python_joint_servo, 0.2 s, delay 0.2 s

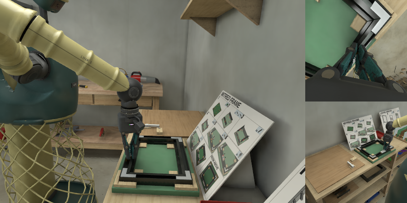R joints 140 55 18 112 -72 -56 -80, 648 -435 930, 0 1 -100, -91 -41 -1, 8. Torso joints 654. Camera 814 -1078 1294, -13 96 -25, 99 14 3
arm.servo_j([2.447, 0.959, 0.318, 1.962, -1.262, -0.983, -1.392])
arm.gripper.move(0.008)
torso.move(0.654)

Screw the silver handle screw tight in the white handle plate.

arm.servo_j([2.513, 0.887, 0.197, 2.001, -1.212, -0.891, -0.566])
arm.gripper.move(0.000)
